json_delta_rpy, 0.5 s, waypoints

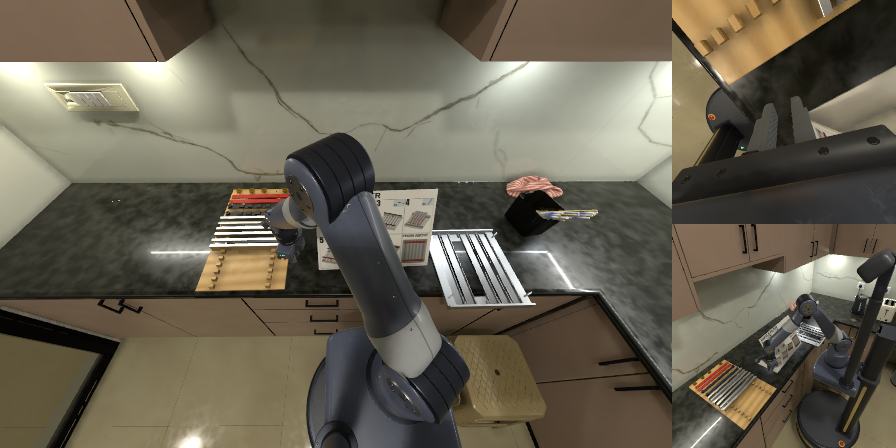R 414 298 105, 3 -2 -100, 98 -21 4, 19. Base. Head 0 52. Camera 16 155 786, 62 0 -78, 0 -100 0

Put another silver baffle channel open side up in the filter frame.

{"arm": {"position": {"x": 89.5, "y": 121.1, "z": -32.9}, "rotation": {"roll": 0.9, "pitch": 2.0, "yaw": 13.4}}, "base": {"forward": 0.1, "left": 0.0, "turn_left": 0.0}, "head": {"pan": 0.0, "tilt": -0.1}}
